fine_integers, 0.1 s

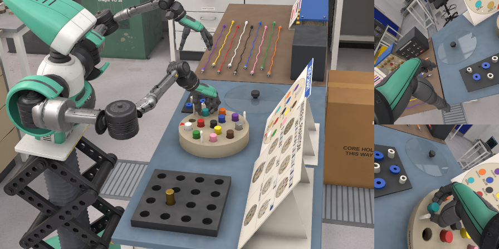R 522 137 64, -1 0 -100, 81 58 -1, 27, tips 15 25 124, 24 68 125, 5 67 125, -10 43 55, -22 42 51. L 429 444 182, 0 0 -100, -99 -13 0, 96, tips 15 12 123, 21 -106 124, 4 -106 125, -13 -107 122, -28 -104 102. Base. Camera 849 -1539 1039, -20 83 -52, 98 20 -5
52245,13750,6393,-14380,-27869,63,2683,1488,2549,12391,2402,6787,12478,544,6677,12472,-1000,4343,5545,-2182,4172,5059,42930,44448,18157,23621,-20674,-8,9600,1504,1198,12309,2109,-10568,12423,402,-10621,12529,-1254,-10689,12155,-2815,-10438,10222,0,0,0

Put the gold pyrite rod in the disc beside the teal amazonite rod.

52267,13764,7654,-14383,-27868,66,2930,1501,2508,12395,2397,6843,12481,543,6924,12471,-1000,4143,5945,-2182,4072,5359,42926,44448,18161,23623,-20674,-7,9600,1504,1198,12309,2109,-10568,12423,402,-10621,12529,-1254,-10689,12155,-2815,-10438,10222,5,15,1
